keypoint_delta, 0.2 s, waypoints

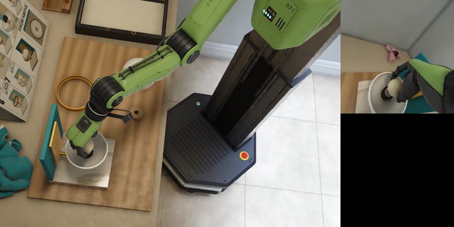R -80 1175 408, 0 100 0, -69 0 -72, 14, tips -4 26 125, 34 64 125, 7 45 69, -10 42 62. Base. Camera 1357, 14 90 41, 99 -15 0

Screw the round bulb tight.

R501500500489499490508499510t509505500i493493498m500500499r500500499 B500500500
